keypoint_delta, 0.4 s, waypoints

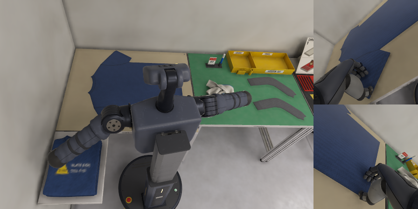R 287 1323 874, 0 100 1, -3 -1 100, 36, tips 15 21 124, 21 72 125, 4 72 125, -12 72 122, -28 75 109. L -193 1322 739, 0 100 1, 4 1 -100, 36, tips 15 -21 124, 21 -72 125, 4 -72 125, -12 -73 122, -27 -75 110. Base. Camera 1338, 7 82 56, 100 -9 0

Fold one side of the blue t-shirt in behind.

R500504504499499534502500462t504536489i499480495m500489497r500493500l500492500 L500503504498499536501500463t503464488i500520495m500511497r500508500l500507499 B500500500
